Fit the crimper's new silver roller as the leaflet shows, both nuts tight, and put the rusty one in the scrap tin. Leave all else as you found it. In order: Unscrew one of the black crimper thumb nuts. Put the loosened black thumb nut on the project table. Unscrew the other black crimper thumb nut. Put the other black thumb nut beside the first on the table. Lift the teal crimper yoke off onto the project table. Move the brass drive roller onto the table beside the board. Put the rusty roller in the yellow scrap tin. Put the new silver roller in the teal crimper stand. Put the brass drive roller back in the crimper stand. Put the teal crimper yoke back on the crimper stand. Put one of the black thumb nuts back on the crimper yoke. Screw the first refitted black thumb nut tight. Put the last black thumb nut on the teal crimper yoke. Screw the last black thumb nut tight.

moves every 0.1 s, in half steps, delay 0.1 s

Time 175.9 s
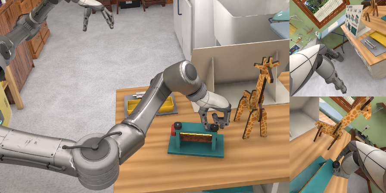C533 R546662445499600500600501502015t515529634i516573636m507547579r489544571e463626376 L437623585500600500402500482104t509510633i525388635m506387635r489387631e345625607

Rt500500499i500494500
Rt500503499i500495499
Rt501508498i501491497m500500498r500500498
R497498497t501513497i502488496m500500496r500500497
Rt501512497r500500497
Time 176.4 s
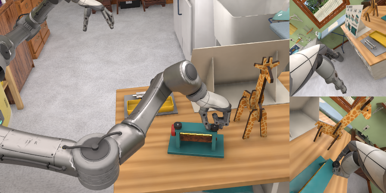C533 R546662445499600500600501502011t515530634i516569636m507547578r489544570e463626376 L437623585500600500402500482104t509510633i525388635m506387635r489387631e345625607

Rt501512497m500500497r500500497
Rt501511498m500500497r500500497
Rt501511498m500500497r500500497
Rt501511497m500500497r500501497
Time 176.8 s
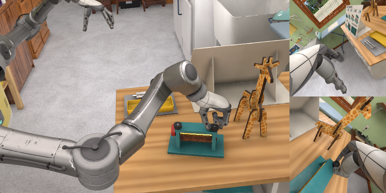C533 R546662445499600500600501502011t515531634i516569635m507547574r489544566e463626376 L437623585500600500402500482104t509510633i525388635m506387635r489387631e345625607

Rt501511497m500500497r500501497
hold
Rt501511497m500500497r500501497
hold
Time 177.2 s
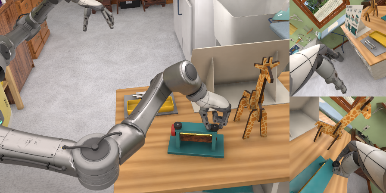C533 R546662445499600500600501502010t515531634i516569636m507547571r489545563e463626376 L437623585500600500402500482104t509510633i525388635m506387635r489387631e345625607

hold
R497498497500494500500t501511497m500501499r500501499
R497498497500466500500
R497498497500440500500
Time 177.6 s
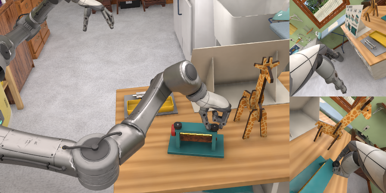C533 R546662445499600500600501506011t515531634i516570636m507548568r489546560e463626374 L437623585500600500402500482104t509510633i525388635m506387635r489387631e345625607

R499498496501428499500
R499498496503428500500
R499498496503430500500
R499496496503430500500t501510498m500501499
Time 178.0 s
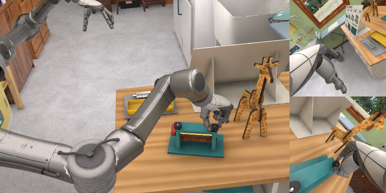C533 R546662445499600500584501554011t515531634i516570636m507548568r489547560e462625370 L437623585500600500402500482104t509510633i525388635m506387635r489387631e345625607

R499496496503430500500t501511498
R500496497503430500500t501511498
R499496499501432499500t501511497
R497498497501450499500t501511497
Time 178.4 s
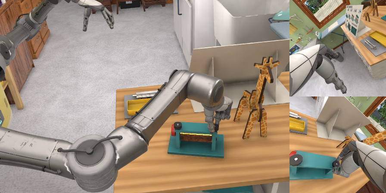C533 R546662445499600500547500588011t515531634i516570635m507549567r489547560e463622375 L437623585500600500402500482104t509510633i525388635m506387635r489387631e345625607

Rt501511497
R497496497501494501500t501511497
Rt501511497
Rt501510497
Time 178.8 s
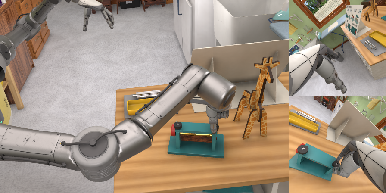C533 R546662445499600501532499595011t515532634i516570636m507549567r489547560e464622378 L437623585500600500402500482104t509510633i525388635m506387635r489387631e345625607

R497498497t501510497
Rt501511497
R497496497t501511498
Rt501511498
Rt501511497
R496494496t501511497
Rt501511497
R497498497t501510497
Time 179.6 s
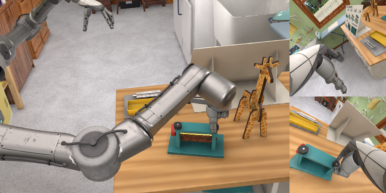C533 R546662445499600501532500595011t515532634i516570636m507549567r489547560e464622377 L437623585499600500402499482104t509510633i525388635m506387635r489387631e345625607

Rt501510497
Rt501510497
Rt501510498
Rt501510497
Rt501510497
Rt501510497
Rt500510498
Rt500510498
Rt501510498
Rt501511497
Rt501511497
Rt501510497
Rt501510497
Rt501510497
Rt501510498
Rt501510498
Rt501510498
Rt501511497
Rt501510497
R497498497t501509498i502490497
Rt500504499i500496499
Rt500499500i499500500
Ri500501500
Rt500499500
Rt500499500i501501500
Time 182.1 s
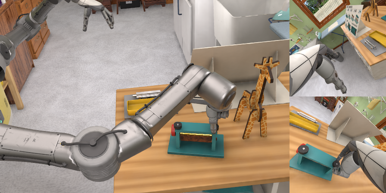C533 R545662445499600501532499595014t515530634i517573636m507549567r489547560e464622377 L437623585500600500402500482104t509510633i525388635m506387635r489387631e345625607

Rt500498500i500502500
Rt500497500i500503500
Ri500502500m500499502r500499502
Rm500499506r500498505
Ri500499500m499500507r500497507
Rm499500507r500498507
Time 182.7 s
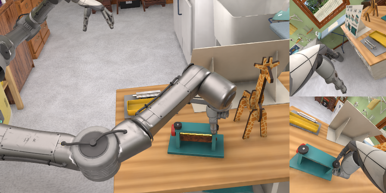C533 R545662445499600501532499595017t515527634i517575636m507548571r489545564e464622377 L437623585500600500402500482104t509510633i525388635m506387635r489387631e345625607

Rm500499506r500499506
hold
Rm500500503
R497498497500502500500m500500502
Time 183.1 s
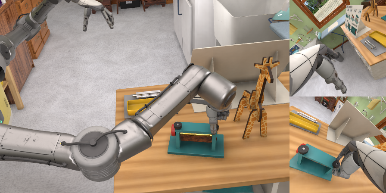C533 R545662445499600501532499595017t515527634i517574636m507547578r489543571e464622377 L437623585500600500402500482104t509510633i525388635m506387635r489387631e345625607

R497498497500522500500
R497498497500546500500
R497498497500560500500
R499500499500562500500
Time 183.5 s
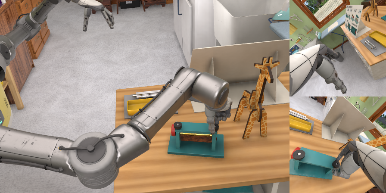C533 R545662444499600500557500582017t515527634i517574636m507547580r489543571e462623371 L437623585500600500402500482104t509510633i525388635m506387635r489387631e345625607

R499500499500562500500
R497500500500562500500
R499498499500564500500
R499498499500564500500
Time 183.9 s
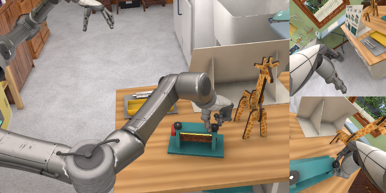C533 R546662445499600501588501548017t515527634i517574636m507547580r489543571e462625369 L437623585500600500402500482104t509510633i525388635m506387635r489387631e345625607

R499498499499562499500
R499500499499542499500
hold
R499498499500504500500
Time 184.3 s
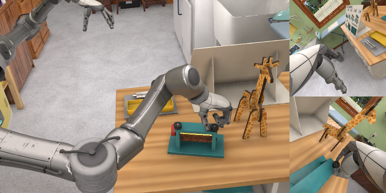C533 R546662445500600501598500520017t515527634i517574636m507547580r489543571e462626372 L437623586500600500402500482104t509510633i525388635m506387635r489387631e345625607

hold
R497498497
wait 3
Rt500502500i499496499
Rt501504500i500494499
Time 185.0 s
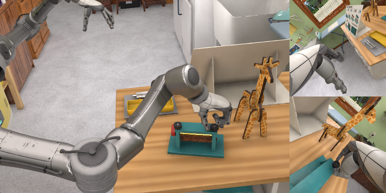C533 R546662445500600501598500519016t515528634i516574636m507547580r489543571e462626372 L437623585500600500402500482104t509510633i525388635m506387635r489387631e345625607

Ri500494500
Rt500504500
Rt500502499i500498499
Rt500506499i501494498m500500498r500500498
Rt501511497i502490496m500500496r500500497
Rt501510497i502490497r500500497
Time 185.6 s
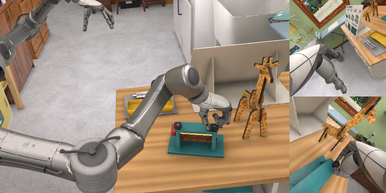C533 R546662445500600501598500519012t515530634i516570635m507547579r489543570e462626372 L437623585500600500402500482104t509510633i525388635m506387635r489387631e345625607

Rt501511497i502489497m500500497r500500497
Rt501511498m500500497r500500497
Rt501511498m500500497r500500497
Rt501511497m500500497r500501497
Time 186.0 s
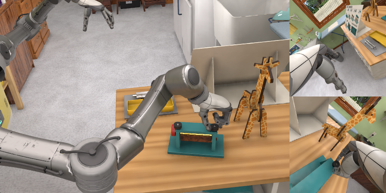C533 R546662445500600501598500519011t515531634i517569635m507547574r489543566e462626372 L437623585500600500402500482104t509510633i525388635m506387635r489387631e345625607

Rt501511497m500500497r500501497
Rt501511497i501489497m500500497r500501497
Rt501511497m500500497
Rt501511497m500501498r500501498
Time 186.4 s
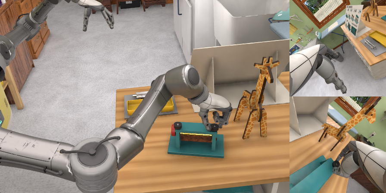C533 R546662445500600501598500519011t515531634i517569635m507547570r489545562e462626372 L437623585500600500402500482104t509510633i525388635m506387635r489387631e345625607

Rt501511497m500501498
Rt501511497m500501499r500502499
Rt501511497
Rt501511497
R499498499500490500500t501511497
R499498499500466500500t501511497
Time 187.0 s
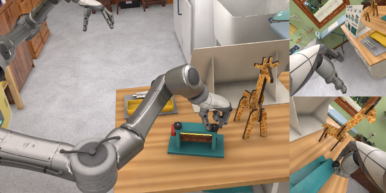C533 R546662445500600501598500520011t515531634i516569635m507548568r489547560e462626372 L437623585500600500402500482104t509510633i525388635m506387635r489387631e345625607

R499498496500446500500t501511497
R499498496500438500500t501511497
R499496496503436500500t501510497
R499496496503436500500t501511497
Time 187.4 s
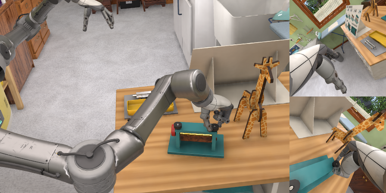C533 R546662445499600500583501555011t515531634i516569635m507548568r489547560e462625369 L437623585500600500402500482104t509510633i525388635m506387635r489387631e345625607

R499498496501438499500t501511497
R497496497501438499500t501510498
R497496497501436501500t501510498
R499496499501446501500t501510498
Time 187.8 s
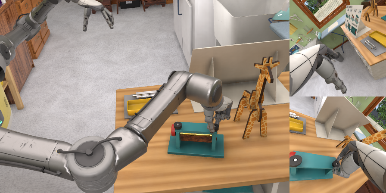C533 R546662445500600501550500587011t515531634i516570635m507548568r489547560e463623374 L437623585500600500402500482104t509510633i525388635m506387635r489387631e345625607

R499496499501470501500t501510497
R497496497500490500500t501511497
Rt501511497
Rt501511497
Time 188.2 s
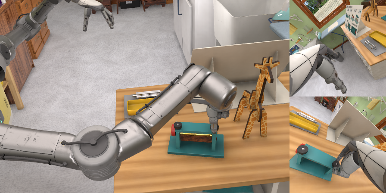C533 R546662445499600501532499595011t515531634i517569635m507548568r489547560e464622378 L437623585500600500402500482104t509510633i525388635m506387635r489387631e345625607

R497498497t501511497
Rt501511497
R497496497t501511497
Rt501511497
R497494497t501511497
Rt501511497
R497492497t501511497
R497498497t501511497
Rt501510498
Rt501510498
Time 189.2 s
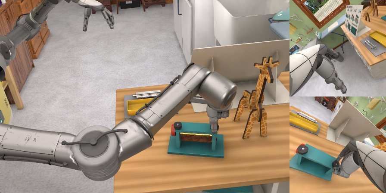C533 R546662445499600501532500595011t515531634i516569635m507548568r489547560e464622378 L437623585500600500402500482104t509510633i525388635m506387635r489387631e345625607

Rt501510498
Rt501511497
Rt501511497
Rt501511497
Rt501510497
Rt501510497
Rt501510497
Rt501511497
Rt501511498
Rt501511498
Rt501511497
Rt501511497
Rt501510497
Rt501510497
Rt501510497
Rt501511497
Rt501511497
R497498497t501506499i501494499
Rt500501500i500499500
Rt500499500i500501500
hold
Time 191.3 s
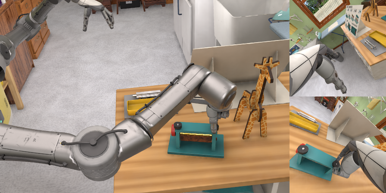C533 R546662445499600501532500595014t515529634i516572635m507548568r489547560e464622378 L437623585500600500402500482104t509510633i525388635m506387635r489387631e345625607

Rt500499500i500501500
Rt500499500
Rt500498500i500501500
Rt500499500
hold
Ri500501500m500499505r500498504
Rt500499500m500498508r500499505
Ri500501500m499498508r500499506
Rm499500505r500499506
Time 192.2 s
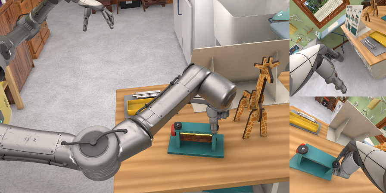C533 R546662445499600501532500595016t515528634i516573635m507546574r489545564e464622378 L437623585500600500402500482104t509510633i525388635m506387635r489387631e345625607

Rm499501504r500499505
R497498497500512500500m500500502r500499504
R497498497500536500500m500500502r500499502
R497498497500556500500m500501502
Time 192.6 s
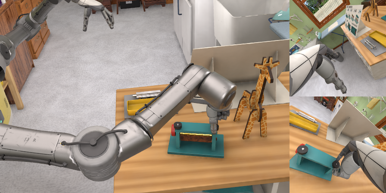C533 R546662445499600500539500592016t515527634i517574636m507546579r489544571e463623375 L437623585500600500402500482104t509510633i525388635m506387635r489387631e345625607

R497500497500562500500
R497498500500562500500
R497500500500562500500
R497500500500564500500
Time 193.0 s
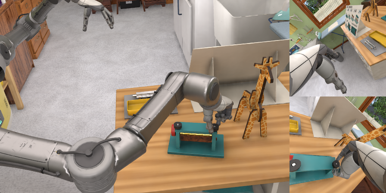C533 R546662445499600500575501566017t515527634i517574636m507547580r489543571e462624369 L437623585500600500402500482104t509510633i525388635m506387635r489387631e345625607

R497500497500564500500
R499498499499564499500
R497498500499562499500
R497498500500562500500
